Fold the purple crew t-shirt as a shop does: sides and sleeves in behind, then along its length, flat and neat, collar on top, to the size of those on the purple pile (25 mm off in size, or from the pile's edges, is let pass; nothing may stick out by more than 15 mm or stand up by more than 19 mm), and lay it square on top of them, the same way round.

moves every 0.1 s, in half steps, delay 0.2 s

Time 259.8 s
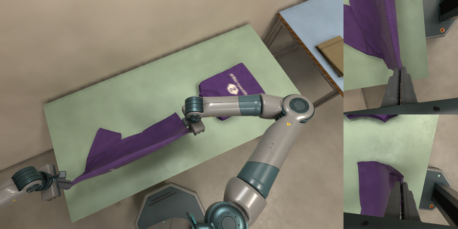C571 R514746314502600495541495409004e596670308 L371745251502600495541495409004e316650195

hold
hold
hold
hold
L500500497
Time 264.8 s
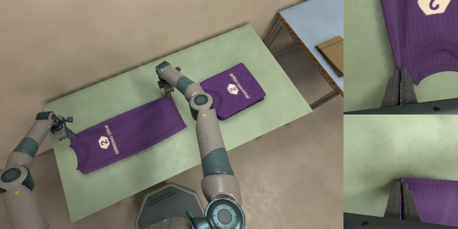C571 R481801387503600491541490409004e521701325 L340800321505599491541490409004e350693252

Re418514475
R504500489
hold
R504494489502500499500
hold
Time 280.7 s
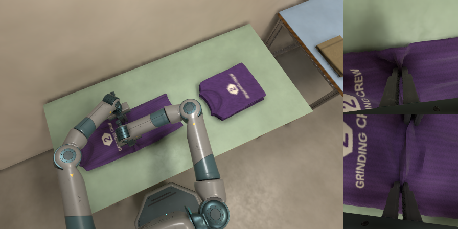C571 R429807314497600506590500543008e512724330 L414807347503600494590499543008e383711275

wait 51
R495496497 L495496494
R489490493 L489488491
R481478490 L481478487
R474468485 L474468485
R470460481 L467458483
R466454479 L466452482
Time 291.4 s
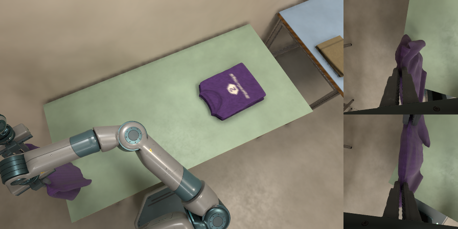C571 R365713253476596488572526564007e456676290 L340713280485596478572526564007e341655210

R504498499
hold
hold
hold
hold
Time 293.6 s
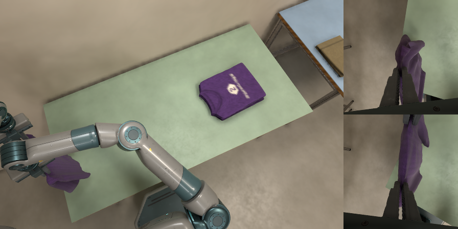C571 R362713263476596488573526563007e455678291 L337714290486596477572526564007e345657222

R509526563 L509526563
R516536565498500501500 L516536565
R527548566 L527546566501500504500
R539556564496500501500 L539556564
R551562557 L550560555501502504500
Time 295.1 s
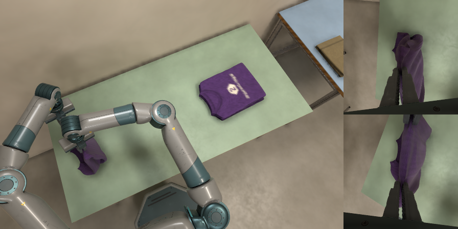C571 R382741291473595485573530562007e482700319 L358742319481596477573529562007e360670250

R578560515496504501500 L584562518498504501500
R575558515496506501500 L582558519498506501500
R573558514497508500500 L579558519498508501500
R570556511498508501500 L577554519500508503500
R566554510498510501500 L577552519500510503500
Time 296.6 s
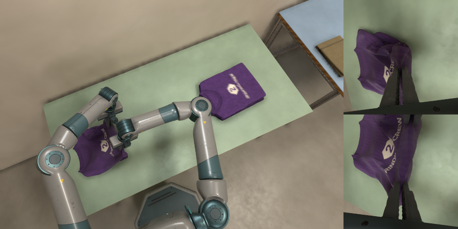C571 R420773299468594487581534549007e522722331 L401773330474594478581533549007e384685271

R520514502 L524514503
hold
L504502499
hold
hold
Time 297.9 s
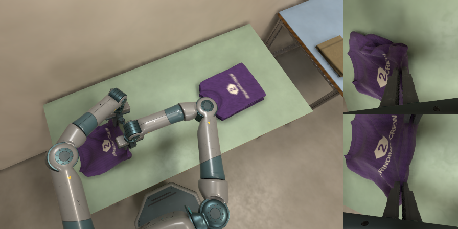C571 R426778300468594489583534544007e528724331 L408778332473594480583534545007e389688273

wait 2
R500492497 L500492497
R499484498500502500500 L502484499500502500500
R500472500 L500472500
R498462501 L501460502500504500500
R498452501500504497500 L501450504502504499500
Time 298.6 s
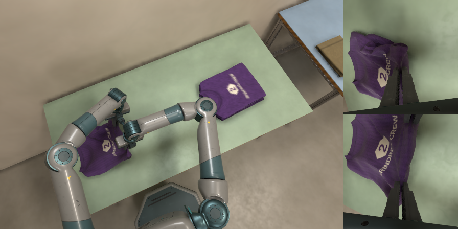C571 R425777300468594489583534544007e528724331 L408778332473594480583534544007e389688273

R497444503 L501444504502504499500
R497438503500504497500 L502438506502506499500
R497434503500504497500 L503434503502506499500
R497434503500506497500 L504434505503506497500
R497436503 L504436505
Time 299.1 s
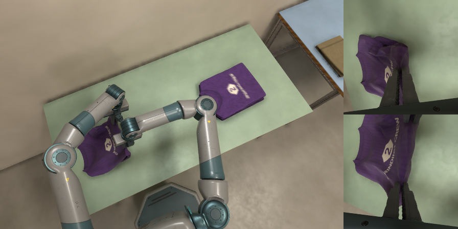C571 R425769300468594489584533542007e526718331 L408769334473594481584533542007e390683272

R497440503500504497500 L501440504502504499500
R497446503500504497500 L503446503502504499500
R498458501 L503458503502504499500
R498468501 L501468502
R499480498 L500478500
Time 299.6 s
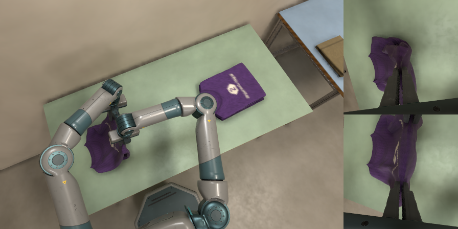C571 R425757301470595490586532540007e524711331 L409757335473595483586531540007e391678270

L500488497500502500500
L500494497
R500496497
hold
hold
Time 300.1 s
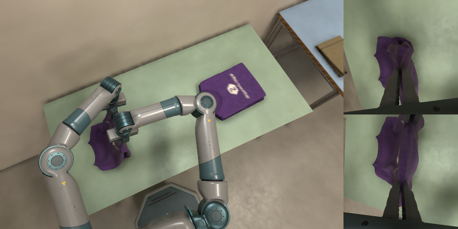C571 R425753302470595490587531539007e524708331 L409753335473595484587531539007e391676269

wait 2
R499498496
R497498497 L497498497 B500499500
R496498495 L496498495 B500498500
R493498495 L493498495 B500497500
R492498494 L492498494 B500496500
R489498493 L488498492 B500495500
R488498492 L487498490 B500495500
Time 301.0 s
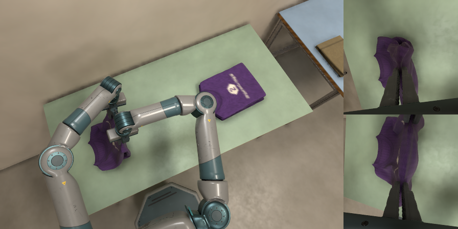C571 R425753302470595490587531539007e524708331 L409753336473595484587531539007e391676270

R485498492 L484498490 B500494500
R481498490 L482498489 B500492500
R480498488 L480498488 B500491500
R480498488 L480496488 B499491499
R476498487 L476496487 B499490499
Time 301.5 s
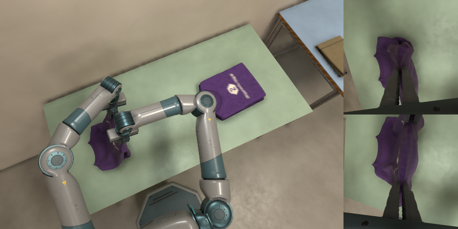C571 R425753302470595491587531539007e524708332 L409753336473595484587531539007e392676270

R473496486 L474496485 B500489500
R471496485 L471498485 B500488500
R470498486 L469500485 B500488499
R469498485 L467498483 B500487499
R466498482 L467496483e477496488 B500486500
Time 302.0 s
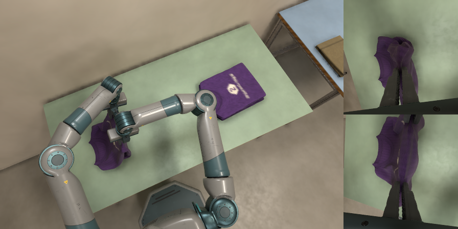C571 R425753302470595491587531539007e524707333 L410753336473595484587531539007e393675270

R465498480 L464496483e476494487 B499485500
R463498481 L463498481e476496487 B499485500
R463498481 L463498481 B500484499
R462498483 L460498481 B500484499
R459500483 L459498483 B500484500
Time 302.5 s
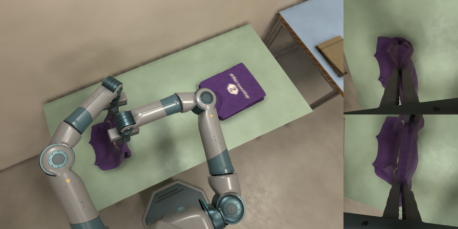C571 R426753302470595491587531539007e524707335 L411753336473595484587531538007e394673270

R459498483e456494488 L458498481 B499483500
R456498477e458494488 L456496477 B500482500
R458496478 L459498477 B500482499
R458498478 L459496480 B500483499
R458498481 L458500481 B499482499
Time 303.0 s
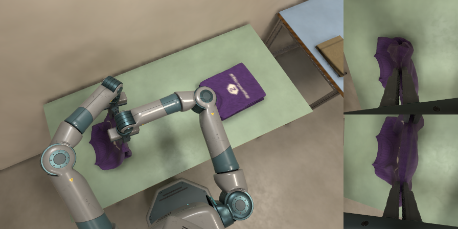C571 R426753302471595491587531538007e524706336 L411753336473595484587531538007e396672269

R456498479 L455496478 B499482500
R456496479 L455496478 B499482500
R456496479 L456496479 B500482499
R456498479 L456498479 B500482499
R456498479 L458500481 B500482500
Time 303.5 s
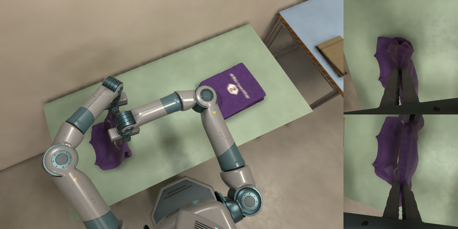C571 R426753302470595491587531538007e524705337 L411753336473595485587531538007e398671269

R456498479 L456498479500498500500 B499482500
R458498478 L458498478 B499482499
R459498480 L458496478 B499482499
R460498481 L459498480 B500483500
R460498481 L459498483 B500483500
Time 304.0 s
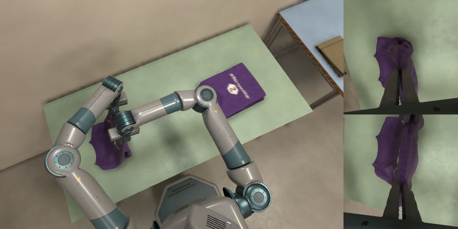C571 R426753303470595491587531538007e525704337 L411753336473595485587531539007e401671268

R460498481 L460498481 B500484499
R460498481 L462498480 B500484499
R464496483 L465496480 B500485500
R464498483 L464496483e484500485 B499485500
R467498483 L466496485 B499486500
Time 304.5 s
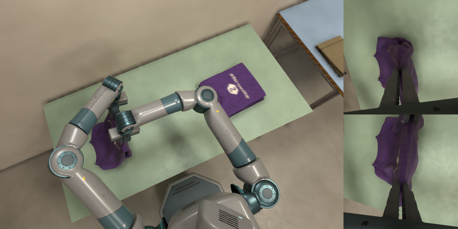C571 R426753303470595491587531538007e525704336 L411753337473595484587531539007e403671267

R469498482 L469496485 B500486499
R471496485 L470496486 B500487499
R471498488 L471498488 B500488500
R473498486 L473498486 B500489500
R474496485 L474498485 B500489500
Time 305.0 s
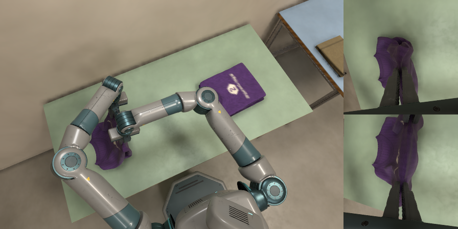C571 R426753303470595491587531538007e526703335 L411753337473595485587531539007e407671266

R477496488 L478498487 B499490500
R481496490 L482496489 B499491500
R484496490 L484496490 B500492499
R484498490 L484498490 B500493499
R486498493 L485498492 B500494500
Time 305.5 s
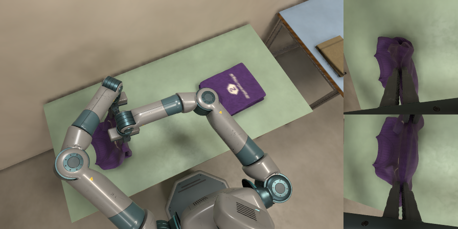C571 R426753303470595491587531538007e526703333 L411753336473595485587531539007e409671265

R488498495 L488498492 B500495500
R491496492 L491496492 B500496500
R495498494 L493496495 B500497500
R496498495
L497498497 B500499500
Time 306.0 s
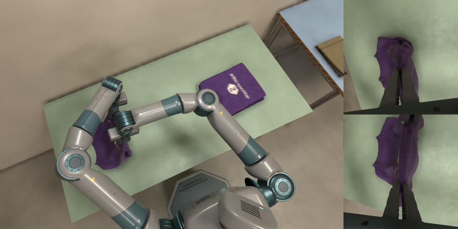C571 R426753303470595491587531538007e526703332 L411753336473595485587531538007e410672265

hold
hold
hold
hold
hold
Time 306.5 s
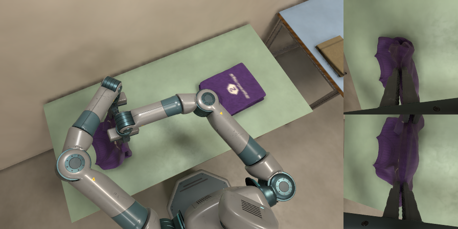C571 R425753302470595491587531538007e526703332 L410753336473595485587531538007e410672265

R513504502 L513504502
R522512507 L522510507
R533520514 L533518514
R541524517 L541524517
R549530521 L547528521
R554532523500498500500 L551532522
R559536526 L558536524501498502500
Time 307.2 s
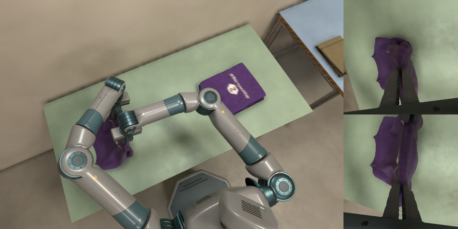C571 R428755304470595491587531538007e530705335 L413755338473595484587531538007e412673268

R563538528498498501500 L563540528
R570542530 L568540531
R575544533 L573542533498500501500
R580546535 L577544534
R581546536500498500500 L581546536
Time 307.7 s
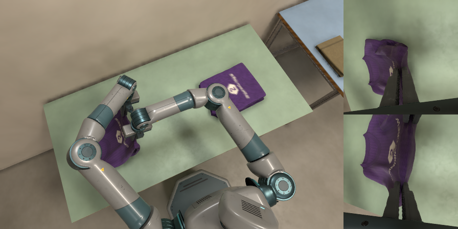C571 R440763309469595490587532538007e540710342 L424763343473595484587531539007e417676275

R584546536 L584548536500498500500
R586548537498498501500 L585546538501498502500e568534561
R588546538 L586546540
R589546540 L586544540
R589544540 L588544538
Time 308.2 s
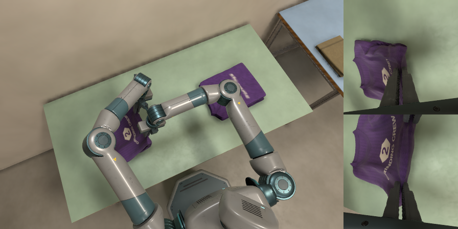C571 R455772317469595490586532539007e556717350 L439772350472595483586532539007e427682286

R586542540500498500500 L585542538500500500500
R585540538 L584540536
R582538535500498500500 L581538536501498502500
R580536535 L580536535
R575534533 L575532533
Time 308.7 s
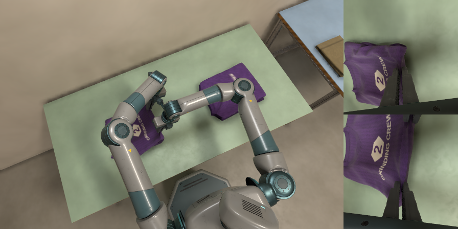C571 R471781325468594489586533539007e574724355 L455781358472594483586533540007e441689296

R570530530 L570530530
R566528528500500500500 L563526528500500500500
R559524523 L558524524
R554522523 L551522522
R545518519500498500500 L545518519501500502500
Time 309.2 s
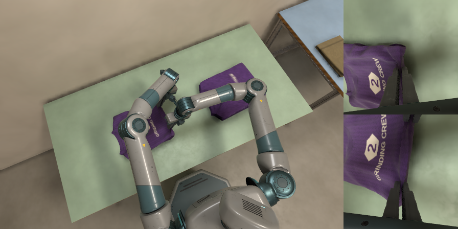C571 R486788331468594489585534540007e590728357 L469788365471594483585533541007e454697303

R538514517 L539514514
R525510510 L526508509
R514504504
R504500499 L504500499500500500500
hold
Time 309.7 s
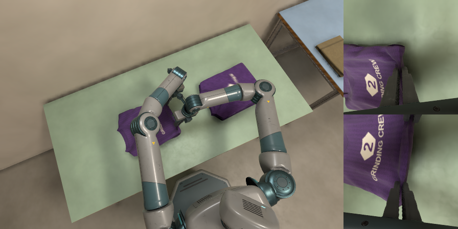C571 R494792336468594489585534540007e600731356 L478791369471594483585534541007e463703306

hold
hold
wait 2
L497498497
R493498495 L492498494 B500499499
R486498493 L484498490500498500500 B500497497
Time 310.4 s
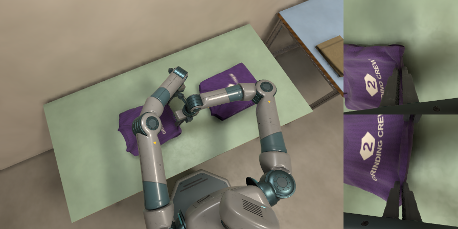C571 R495792336468594489585534540007e600731356 L479792370471594482585534541007e464703307

R477498488500498500500e479494503 L474498485 B500495494
R467498483500496500500e464500501 L463498481500496500500 B501493492
R458498478500494500500e454498502 L452498475500494500500 B501491490
R450500475500494500500 L440498472500492500500 B501489488
R442500468500492500500 L432498466500492500500 B500487486
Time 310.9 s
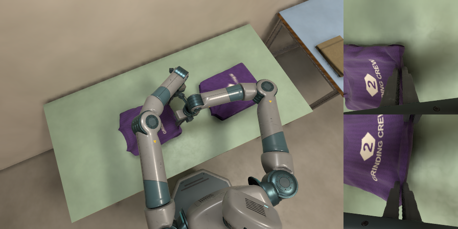C571 R496792336468594489585534540007e601730356 L480792370471594483585534540007e464702308

R435498466501492502500 L425496461500492500500 B501486484
R428498462501492502500 L416496456500492500500e427480476 B501485483
R422498461501492502500 L411498455500490500500 B501485482
R417498458500490500500 L404500453499490498500 B500484481
R416496456500490500500 L403496451500490500500 B501483481
